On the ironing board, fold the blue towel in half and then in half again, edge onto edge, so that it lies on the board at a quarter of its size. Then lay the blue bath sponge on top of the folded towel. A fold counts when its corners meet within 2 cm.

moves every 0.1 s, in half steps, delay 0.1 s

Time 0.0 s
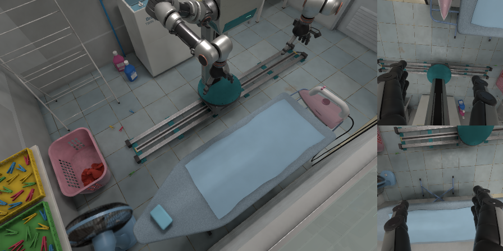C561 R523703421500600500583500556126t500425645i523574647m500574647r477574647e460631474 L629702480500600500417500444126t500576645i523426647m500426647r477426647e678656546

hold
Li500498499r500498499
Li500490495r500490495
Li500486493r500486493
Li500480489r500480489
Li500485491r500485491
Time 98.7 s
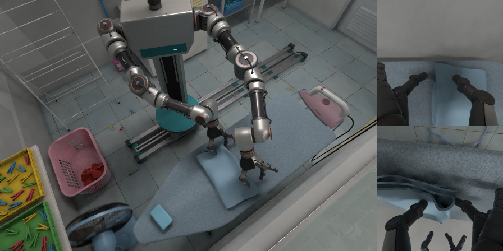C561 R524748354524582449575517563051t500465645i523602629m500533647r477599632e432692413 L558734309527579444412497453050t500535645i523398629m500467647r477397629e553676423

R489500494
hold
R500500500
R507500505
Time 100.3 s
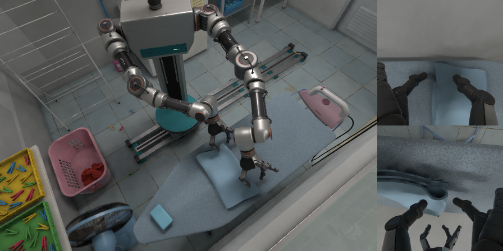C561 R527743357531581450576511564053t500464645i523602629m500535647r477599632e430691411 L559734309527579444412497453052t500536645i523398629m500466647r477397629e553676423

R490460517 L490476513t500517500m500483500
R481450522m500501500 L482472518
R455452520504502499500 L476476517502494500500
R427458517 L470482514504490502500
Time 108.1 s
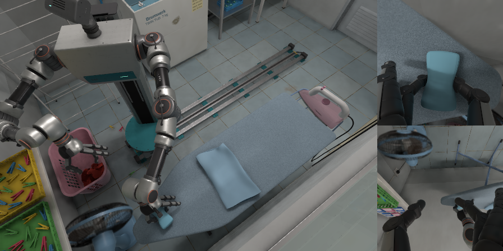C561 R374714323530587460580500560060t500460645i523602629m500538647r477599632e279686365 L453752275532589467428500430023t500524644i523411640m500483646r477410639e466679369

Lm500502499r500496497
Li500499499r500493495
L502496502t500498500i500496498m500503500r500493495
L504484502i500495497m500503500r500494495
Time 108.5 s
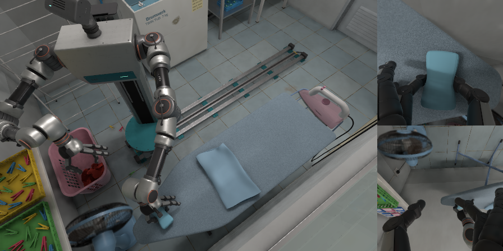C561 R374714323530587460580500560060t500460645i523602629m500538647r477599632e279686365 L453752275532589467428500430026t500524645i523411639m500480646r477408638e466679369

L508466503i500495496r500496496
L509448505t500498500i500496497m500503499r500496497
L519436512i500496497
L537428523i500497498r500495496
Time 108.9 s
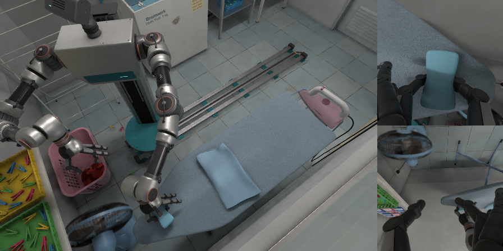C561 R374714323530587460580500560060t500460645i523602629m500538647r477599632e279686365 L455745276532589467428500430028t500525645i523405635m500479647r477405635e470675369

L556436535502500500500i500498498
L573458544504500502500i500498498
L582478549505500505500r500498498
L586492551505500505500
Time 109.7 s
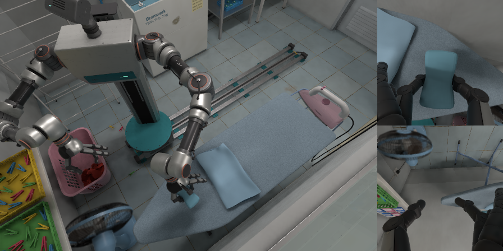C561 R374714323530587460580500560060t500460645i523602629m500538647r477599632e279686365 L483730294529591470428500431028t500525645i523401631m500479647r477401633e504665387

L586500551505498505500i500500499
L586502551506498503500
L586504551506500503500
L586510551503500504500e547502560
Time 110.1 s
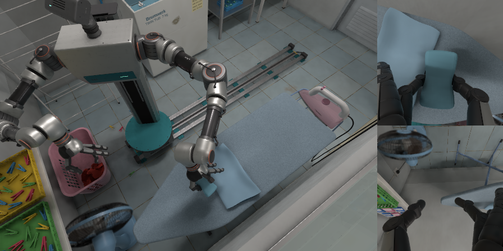C561 R374714323530587460580500560060t500460645i523602629m500538647r477599632e279686365 L504731307526593473428500430028t500525645i523401633m500479647r477402633e518665400

L580522551503500504500
L569538543
L552552533
L535552523
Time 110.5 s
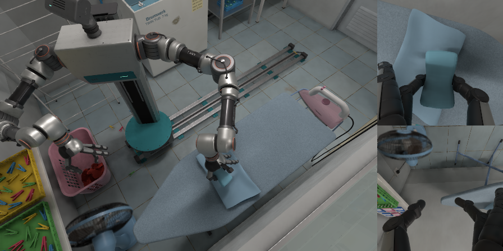C561 R374714323530587460580500560060t500460645i523602629m500538647r477599632e279686365 L522736318523594475428500430028t500525645i523403634m500479647r477402633e527667412

L521542513
L511528507
L505514505
hold
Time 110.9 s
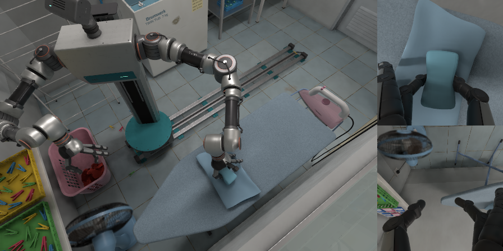C561 R374714323530587460580500560060t500460645i523602629m500538647r477599632e279686365 L527745321524594476428500430028t500525645i523403634m500479647r477402633e529671415

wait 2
Lt500500499i500498498m500501500r500496496
Lt500509501i500495496m500491501
Lt500521500i500494495m500477500
Lt500525499i500493494m500473499
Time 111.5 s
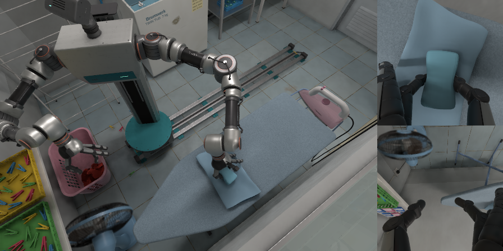C561 R374714323530587460580500560060t500460645i523602629m500538647r477599632e279686365 L528745322524594475428500430032t500527645i523404635m500477648r477402633e529671415

Lt500520499i500496497
hold
hold
Lm500498500
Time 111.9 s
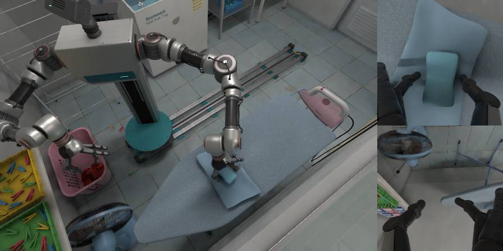C561 R374714323530587460580500560060t500460645i523602629m500538647r477599632e279686365 L528745322524594475428500430080t500550645i523398630m500452647r477402633e529671415

hold
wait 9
L500498500
L498490502
L495476505
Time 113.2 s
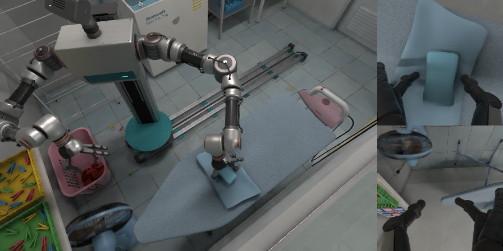C561 R374714323530587460580500560060t500460645i523602629m500538647r477599632e279686365 L528745322524594476428500430084t500552645i523397629m500450647r477402633e529671415

L495460509
L490444515
L483432524r500496496
L474428529
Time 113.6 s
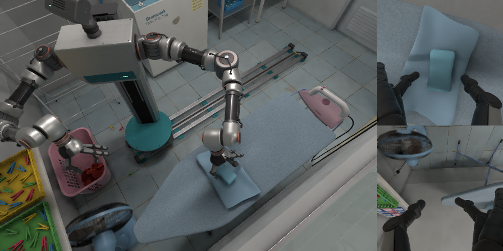C561 R374714323530587460580500560060t500460645i523602629m500538647r477599632e279686365 L525735325524594475428500430084t500552645i523397629m500450647r477402633e531669418

L465430536
L458436543r500494494
L456442547e507476523
L454446546
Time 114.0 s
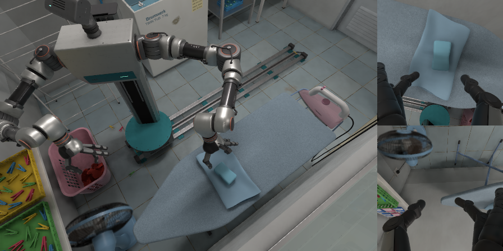C561 R374714323530587460580500560060t500460645i523602629m500538647r477599632e279686365 L517720333524594475428500430084t500552645i523397629m500450647r477402633e533664425

L456452545r500496496
L461460537
L472470527
L482480518
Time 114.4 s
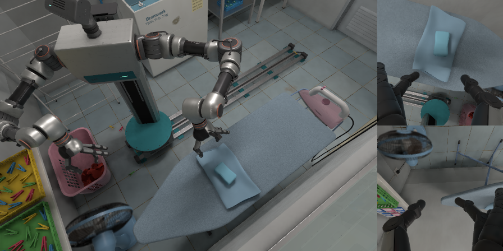C561 R374714323530587460580500560060t500460645i523602629m500538647r477599632e279686365 L508710342524594475428500430084t500552645i523397629m500450647r477401633e534661429

L491490509
Lr500496496
hold
hold
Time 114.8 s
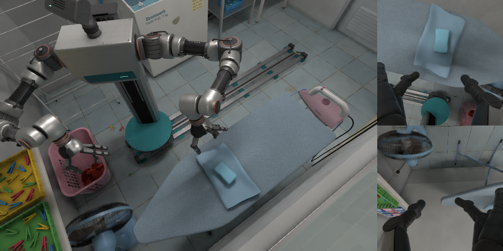C561 R374714323530587460580500560060t500460645i523602629m500538647r477599632e279686365 L507708344524594475428500430084t500552645i523397629m500450647r477402633e535660430

hold
Lr500496496
hold
hold
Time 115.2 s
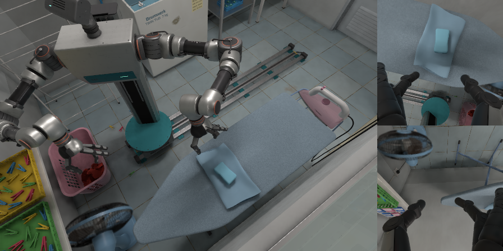C561 R374714323530587460580500560060t500460645i523602629m500538647r477599632e279686365 L507708344524594475428500430084t500552645i523397629m500450647r477402633e534660430

hold
Lr500496496
hold
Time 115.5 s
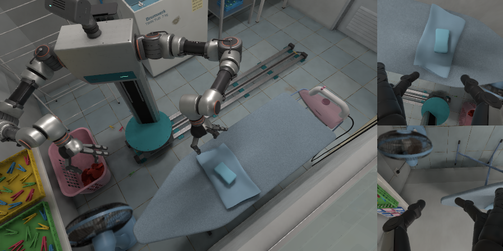C561 R374714323530587460580500560060t500460645i523602629m500538647r477599632e279686365 L507708344524594475428500430084t500552645i523397629m500450647r477402633e534660430

Lr500494494
hold
hold
Lr500496496
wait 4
Lr500496496
hold
hold
hold
Lr500496496
hold
hold
hold
Lr500496496
hold
Lr500494494
hold
hold
Lr500496496
done
